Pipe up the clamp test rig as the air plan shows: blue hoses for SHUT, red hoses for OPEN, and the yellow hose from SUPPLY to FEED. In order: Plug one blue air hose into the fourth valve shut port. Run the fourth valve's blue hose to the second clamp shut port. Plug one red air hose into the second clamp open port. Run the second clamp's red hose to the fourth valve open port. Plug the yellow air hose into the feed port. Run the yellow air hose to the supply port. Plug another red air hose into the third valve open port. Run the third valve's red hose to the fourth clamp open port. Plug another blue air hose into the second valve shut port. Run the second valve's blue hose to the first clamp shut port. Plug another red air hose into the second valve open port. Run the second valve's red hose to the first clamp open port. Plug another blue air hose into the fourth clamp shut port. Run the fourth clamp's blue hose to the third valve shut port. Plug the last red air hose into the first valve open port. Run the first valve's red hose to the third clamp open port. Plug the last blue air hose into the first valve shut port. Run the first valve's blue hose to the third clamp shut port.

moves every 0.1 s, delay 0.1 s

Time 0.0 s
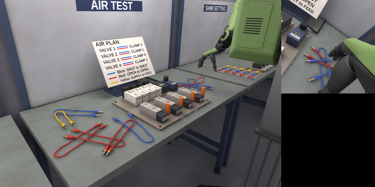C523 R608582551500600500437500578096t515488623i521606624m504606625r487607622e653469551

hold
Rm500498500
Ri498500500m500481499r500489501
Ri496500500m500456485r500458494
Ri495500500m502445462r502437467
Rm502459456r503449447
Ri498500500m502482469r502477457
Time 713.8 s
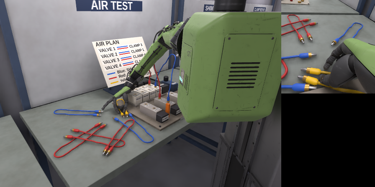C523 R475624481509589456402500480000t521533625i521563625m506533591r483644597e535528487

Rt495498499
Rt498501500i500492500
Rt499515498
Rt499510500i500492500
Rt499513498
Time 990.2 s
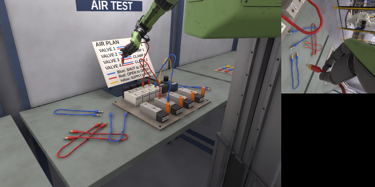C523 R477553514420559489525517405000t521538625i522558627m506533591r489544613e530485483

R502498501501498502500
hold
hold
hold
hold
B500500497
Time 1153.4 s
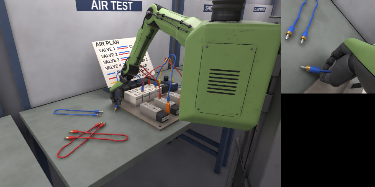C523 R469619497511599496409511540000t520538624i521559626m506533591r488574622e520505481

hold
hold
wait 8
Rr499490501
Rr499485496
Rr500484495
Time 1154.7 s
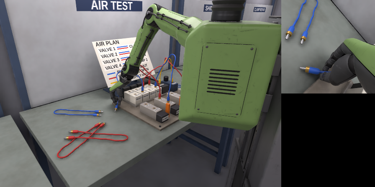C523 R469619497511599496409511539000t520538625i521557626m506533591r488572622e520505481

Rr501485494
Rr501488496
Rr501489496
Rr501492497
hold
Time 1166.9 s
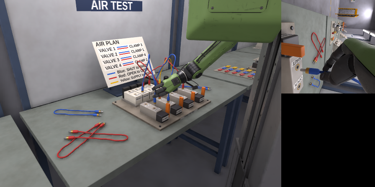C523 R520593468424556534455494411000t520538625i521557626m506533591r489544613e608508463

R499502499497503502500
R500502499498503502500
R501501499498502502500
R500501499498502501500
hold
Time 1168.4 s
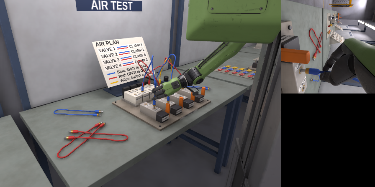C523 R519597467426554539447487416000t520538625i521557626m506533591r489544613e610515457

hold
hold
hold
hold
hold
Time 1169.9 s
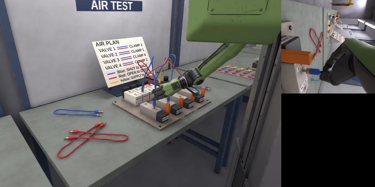C523 R520598467426554539446487417000t520538625i521557626m506533591r489544613e610516456

R500506501
hold
hold
hold
R501502502
R502502503
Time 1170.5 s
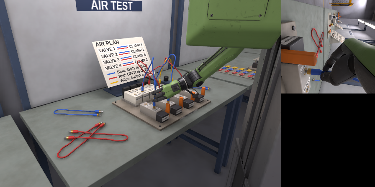C523 R519600467426554539446487417000t518538625i521557626m506533591r489544613e610518456

R502502503
R502503503
R501503502500501499500
hold
R501501501
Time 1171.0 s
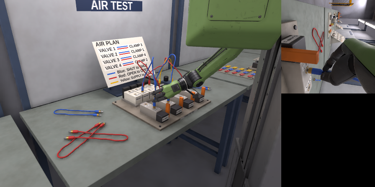C523 R520600468426554539446487417000t518538624i521557626m506533591r489544613e610519456

hold
Rt501504499i500495498
hold
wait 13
R502502502
R502506502e500505500
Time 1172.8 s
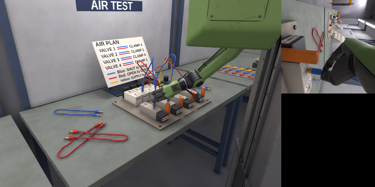C523 R520600468426554540446487417000t518539624i521557626m506533591r489544613e610519456

R501510501e500509500
R501510501t502505499i500493498
Rt506509498i500489496
Rt508513496i500484494
R501502502t509516494
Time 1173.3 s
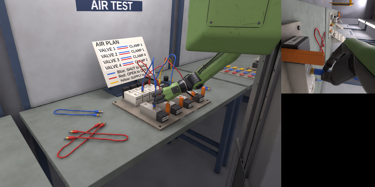C523 R520603468426554540446487417000t518538625i521557626m505533591r489544613e610521456

Rt509519491i498484493
Rt509522489
Rt510506495i499497498
Rt512499497i502501499
Rt513493498i504503499
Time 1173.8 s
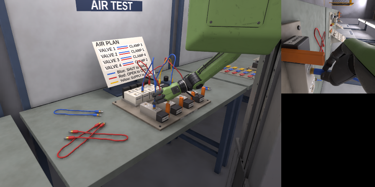C523 R520603468426554540446487417000t519539624i522557626m506533591r489544613e610521456

Rt511490500i504504500
Rt501490503i504504501
Rt492498503i501502502
Rt490503502i498499501
Rt492506500i496498500
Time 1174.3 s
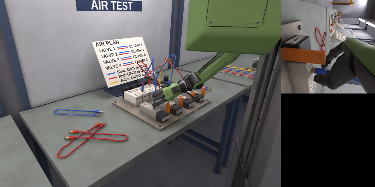C523 R520603468426555540446487417006t529527625i527563626m506533591r489544613e610521456

Rt495504500i495499499
Ri496498498
Rt499501500i496499498
Ri497497498
hold
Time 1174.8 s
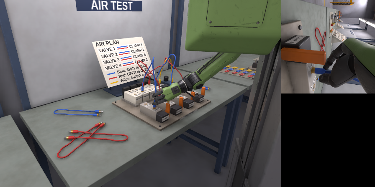C523 R520603468426555540446488417000t520533625i521562625m506533591r489544613e610521456

R500499500i501497500
R500494500i504498501e500494501
R500488500i503497501e500488500
R500487500i503498501e500487500
R500492499i501501501
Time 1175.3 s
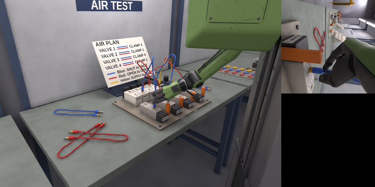C523 R520601469427555540446488417000t520533625i522560626m506533591r489544614e610519456

R500497499i499502500
Ri498502499
hold
hold
Rt500509498i499491499
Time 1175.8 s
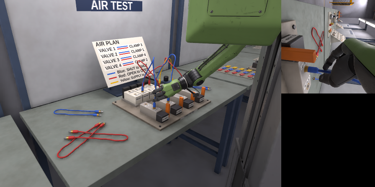C523 R520599469426555540446488417000t520533625i522561625m506533591r489545614e610517456

Ri499492499
Ri499492499
hold
hold
hold
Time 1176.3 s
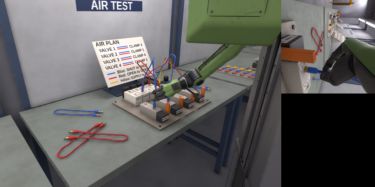C523 R520599468426555540446487417000t520538624i521557626m506533591r489545614e610517456

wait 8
R500499500
R500494500e500495500
R500490500e500491500
R500491500
hold
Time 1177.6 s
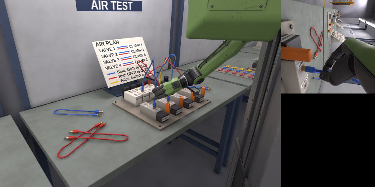C523 R520597469427555540446488417000t521539624i521557626m506533591r489545614e610515456

hold
hold
Rt499508498i500492497
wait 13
R500498499
R500495499
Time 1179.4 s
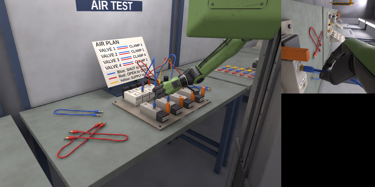C523 R520596469426555540446488417000t522539624i522558626m506533591r489545614e610514456

R500493498
R499494498
hold
Ri499491496
hold
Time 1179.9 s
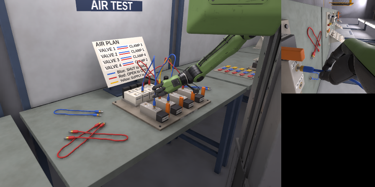C523 R520594468426555540446487417000t522539625i522558626m506533591r489544614e610512456

hold
Rt497498500i499497498
Rt497494500i499504499
Ri499504500
hold
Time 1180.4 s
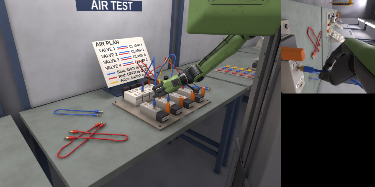C523 R520594468426555540446487417000t521537624i521558625m506533591r489544614e610512456

hold
hold
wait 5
R501500500
hold
hold
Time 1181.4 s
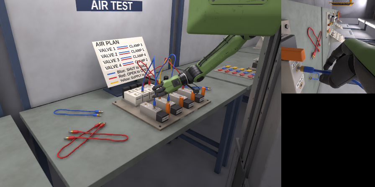C523 R520594469426555540446487417000t520534624i521562626m506533591r489544614e610512456

R500499499
hold
R500500500
R500504500e500504500
R500509500e500509500
R500511500e500511500
R500508500
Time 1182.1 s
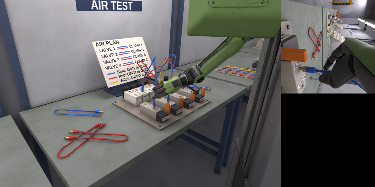C523 R520596468426555540446487417000t520534624i521562626m506533591r489544613e610514456

hold
hold
hold
hold
R499500500
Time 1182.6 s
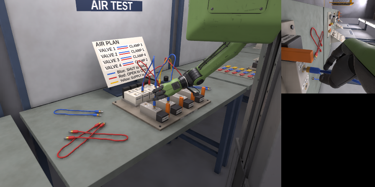C523 R520598468426555540446487417000t520534624i521562626m506533591r489544613e610516456

R498500500
R498500500
R498500500500501500500
hold
R499500500
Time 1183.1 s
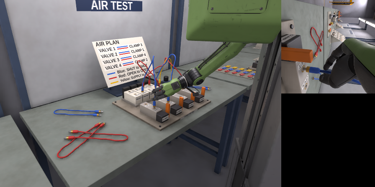C523 R520598468427555540445488417000t520534624i521562626m506533591r489544613e610516456

hold
hold
Rt500507500i500492500
hold
hold
hold
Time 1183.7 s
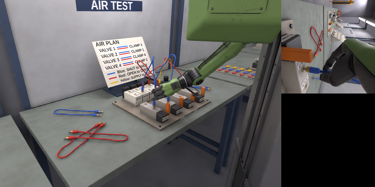C523 R519598468427555541445487418000t520538625i521557626m506533591r489544613e610516456

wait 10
R500499500
R500494500e500494500
R500490500e500490500
R500490500
hold
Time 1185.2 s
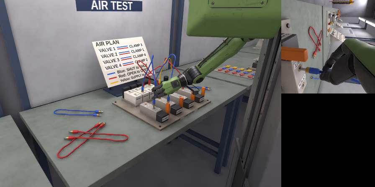C523 R519595469427555541445488418000t520538625i521557626m506533591r489544614e610514456

hold
hold
hold
hold
R499500499
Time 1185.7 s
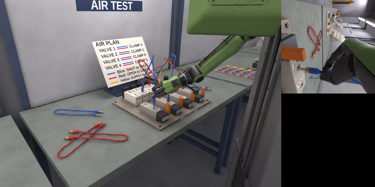C523 R520595469427555541445488418000t520538625i521557626m506533591r489544614e610513456

R500501499
R500502498
R501503498500501500500
R501503498500502500500
R501503499500502500500
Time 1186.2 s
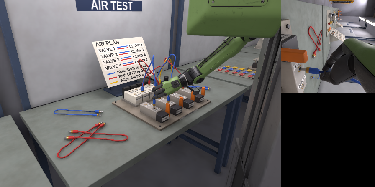C523 R520596468427555542444488418000t520538625i521557626m506533591r489544614e610514455

R500503499500502500500
R500502499
R500501500500501500500
hold
hold
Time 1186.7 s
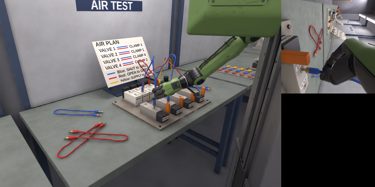C523 R520597468428555543442487420000t520538625i521557626m506533591r489545614e611515453

hold
R500501499
R500505500e500506500
R500509500e500510500
R500509500
hold
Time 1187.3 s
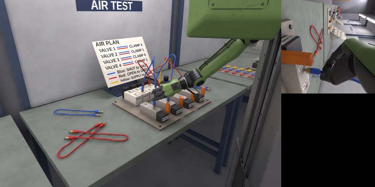C523 R520599468428554543442487420000t519538625i521557626m506533591r489544613e611517453

hold
hold
hold
R502502501
hold
hold
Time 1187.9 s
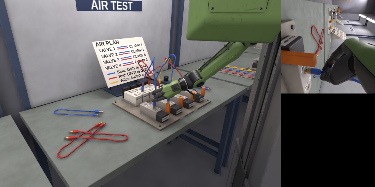C523 R520600468428554543442487420000t519538625i521557626m506533591r489544613e611518453

R501502501
hold
R501502501
hold
Rt501504499i500495498
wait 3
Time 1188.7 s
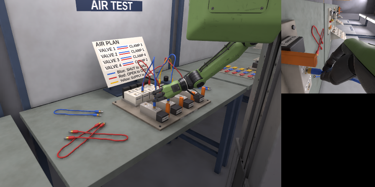C523 R520600468428554544442487420000t519539625i521557626m506533591r489544613e611518453

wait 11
R501503501
R501508501e500507500
R501512501e500511499
R501513501t502505498i500494497e500511499
R501508502t506509496i500489496
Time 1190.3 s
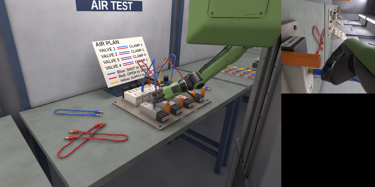C523 R520602467428554543442487420000t517538625i521557626m505533591r489544613e611521453

Rt508515493
Rt509521491
Rt508525489
Rt508529487
Rt508515492i499496498
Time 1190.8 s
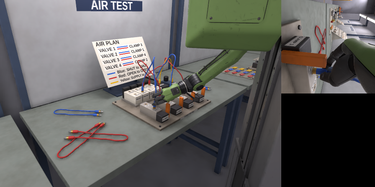C523 R520604468428554543442487420000t520538624i523559626m506533591r489544613e611522453

Rt509509494i500496498
Rt510502496i500496498
Rt508496498i500494498
Rt501491500i499493498
Rt492488503i499493499
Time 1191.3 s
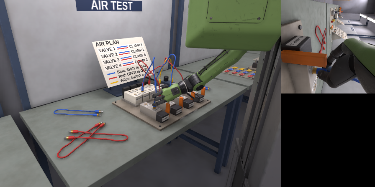C523 R520604468428555544442487420000t529538621i523560626m506533591r489544613e611522453

Rt488492504i498495500
Rt493500502
Rt498505500i498498500
Ri499500500
Rt501503500i501501500
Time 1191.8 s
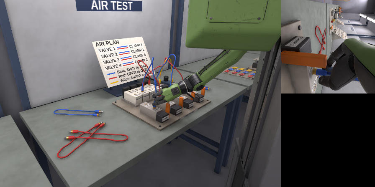C523 R520604468428555544442487420001t520530624i522558627m506533591r489544613e611522453

Ri503506500
Rt501501500i505507500
Ri504505500
R500499500t499500500i499500499
R500495500i496497499e500495499
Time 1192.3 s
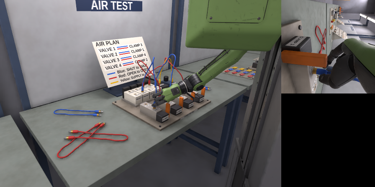C523 R520604468429555544441487420001t521533624i526566627m506533591r489544613e611522453

R500489499t499499501i496498499e500489498
R500486499e500487498
R500490499
hold
hold
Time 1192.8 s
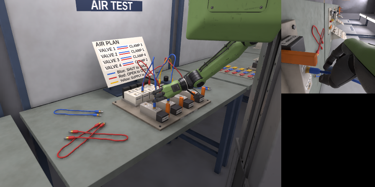C523 R520599468429555544441487420001t520532625i522563626m506533591r489544614e611518453

hold
R499500500500501500500
R498500500
R498501499
R499501499500501500500
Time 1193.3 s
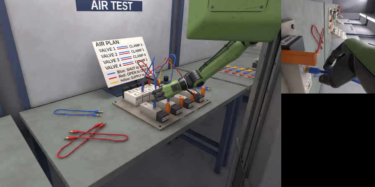C523 R520600468429555544441487420001t520532625i522563626m506533591r489544614e611518453

R499501500500501500500
hold
hold
hold
Rt500512498i499489498
hold
